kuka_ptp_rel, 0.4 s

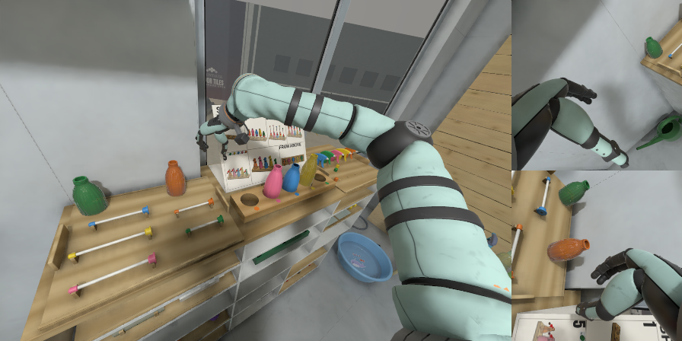R joints 120 72 -86 91 113 -64 9, 651 -197 180, 27 -23 -94, 63 77 0, 41, tips 12 13 104, 18 66 106, 4 66 106. L joints 34 112 34 103 150 -122 74, 411 373 336, 0 0 -100, -100 0 0, 81, tips 13 10 103, 18 -89 104, 3 -90 105. Torso joints 131. Base. Head -31 19. Camera 226 -48 415, 68 -49 -55, -50 -85 15

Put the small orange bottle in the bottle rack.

R: PTP_REL {A1 -3.01, A2 -14.22, A3 4.29, A4 -12.05, A5 2.84, A6 0.98, A7 -11.63}
R: GRIP(40.8)
L: PTP_REL {A1 0.05, A2 -0.02, A3 0.04, A4 0.03, A5 0.07, A6 -0.11, A7 0.11}
